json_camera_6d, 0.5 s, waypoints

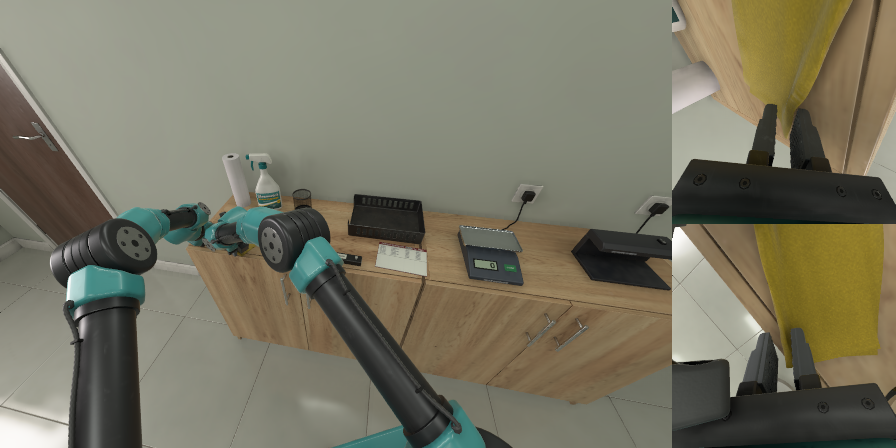R -374 95 947, -32 53 79, 63 -50 60, 18. L -486 39 1002, 13 13 98, -47 88 -5, 18. Camera 711, 0 -76 -65
{"right": {"position": [-0.374, 0.095, 0.947], "rotation": [-0.709, -0.685, 0.168, 0.627, -0.502, 0.596], "gripper": 0.018}, "left": {"position": [-0.486, 0.039, 1.002], "rotation": [0.872, 0.458, -0.171, -0.473, 0.879, -0.054], "gripper": 0.018}}

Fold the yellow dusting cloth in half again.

{"right": {"position": [-0.304, 0.058, 0.830], "rotation": [-0.650, -0.711, 0.267, 0.714, -0.451, 0.536], "gripper": 0.030}, "left": {"position": [-0.479, 0.022, 0.971], "rotation": [0.981, 0.184, 0.065, -0.146, 0.914, -0.378], "gripper": 0.039}}
